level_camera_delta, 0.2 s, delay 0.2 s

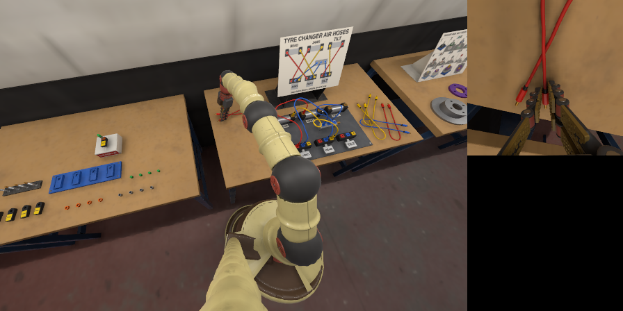R -68 838 665, -14 98 -9, 55 0 -83, 12. Base. Camera 861, 0 91 42, 100 0 0

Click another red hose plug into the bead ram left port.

R500474500500500500488 B500500500
